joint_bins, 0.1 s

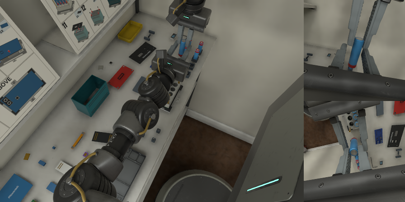R joints 121 42 -120 127 -70 13 -105, 432 -288 1100, 0 0 -100, 99 12 0, 17. L joints 55 0 -92 88 6 -4 -125, 434 -288 1071, 12 -99 1, -99 -12 0, 34. Torso joints 828. Base. Camera 239 205 1585, 27 -43 -86, -83 -56 2

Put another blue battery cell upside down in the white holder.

128 128 128 128 128 128 128 21 128 133 128 134 128 127 127 79 128 128 128 128
